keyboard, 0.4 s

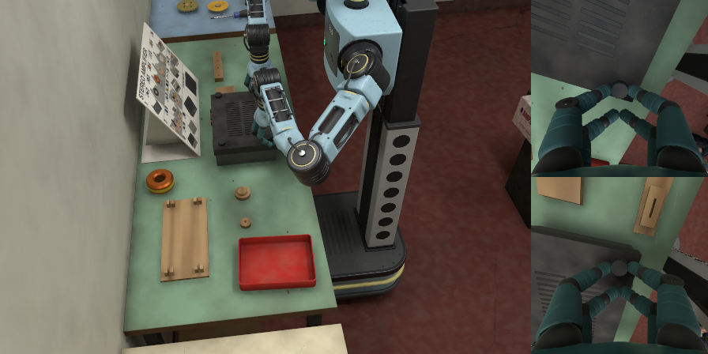R -58 1111 1438, 0 100 0, 95 0 32, 19, tips 18 -17 131, 19 18 131, -19 7 127, -19 -7 127. L -31 1111 1202, 0 100 0, 91 0 41, 19, tips 18 17 131, 19 -18 131, -19 -8 127, -19 8 127. Base. Camera 2030, -3 73 68, 100 4 0

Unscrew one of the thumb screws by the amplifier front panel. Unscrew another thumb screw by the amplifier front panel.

R> d8 f1 w11 q41 x15 L> d8 w11 q41 x15
